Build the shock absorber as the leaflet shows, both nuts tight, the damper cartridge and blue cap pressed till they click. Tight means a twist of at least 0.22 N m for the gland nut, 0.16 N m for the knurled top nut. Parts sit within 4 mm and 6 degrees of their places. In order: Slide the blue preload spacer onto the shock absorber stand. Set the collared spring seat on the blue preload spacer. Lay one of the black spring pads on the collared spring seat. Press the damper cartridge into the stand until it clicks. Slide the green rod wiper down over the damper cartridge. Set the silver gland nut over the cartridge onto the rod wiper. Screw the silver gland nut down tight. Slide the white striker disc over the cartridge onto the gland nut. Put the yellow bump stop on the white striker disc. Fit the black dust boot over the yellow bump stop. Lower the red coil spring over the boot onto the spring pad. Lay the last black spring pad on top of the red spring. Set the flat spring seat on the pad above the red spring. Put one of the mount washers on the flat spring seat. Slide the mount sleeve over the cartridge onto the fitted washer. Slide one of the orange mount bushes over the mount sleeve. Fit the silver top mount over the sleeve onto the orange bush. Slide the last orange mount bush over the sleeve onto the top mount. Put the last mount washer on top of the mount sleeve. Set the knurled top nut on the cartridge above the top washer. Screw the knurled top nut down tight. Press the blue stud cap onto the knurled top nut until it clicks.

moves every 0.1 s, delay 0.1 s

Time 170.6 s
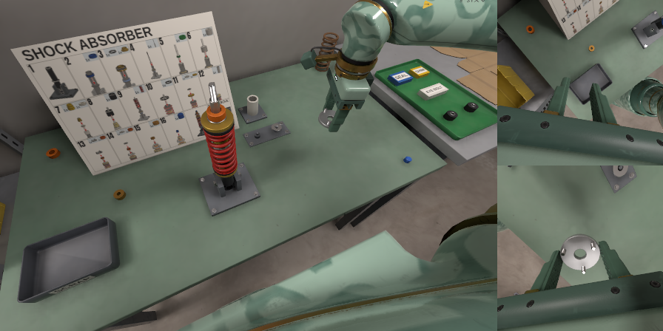C557 R547592345500600501500499600057e610528311 L384548288514594531590500457032e369519202

R458458479500502500500
R457457479500502500500
R457458479499503500500e467473515
R457458479499503500500
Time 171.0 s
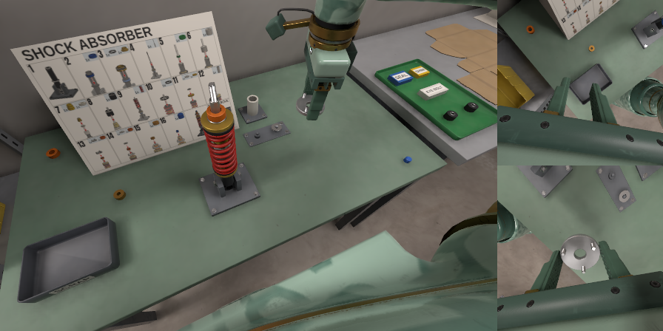C557 R529573336500600501503499600057e599520319 L384548288514594531590500457032e369519202

R456458479500502500500
R457460479500502501500
R456462479500502501500
R459467479500502500500
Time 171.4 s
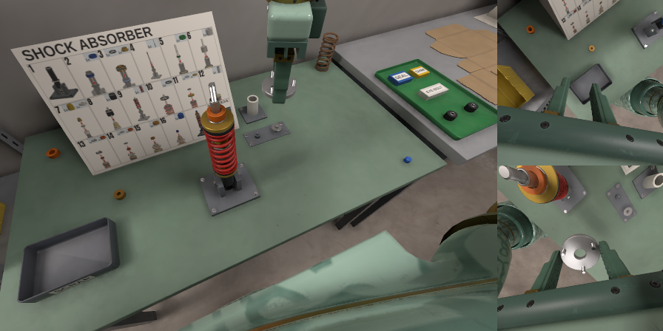C557 R510555327500600500507500600057e581508324 L384548288514594531590500457032e370519202

R467478483500502500500
R477489488
R489496494
hold
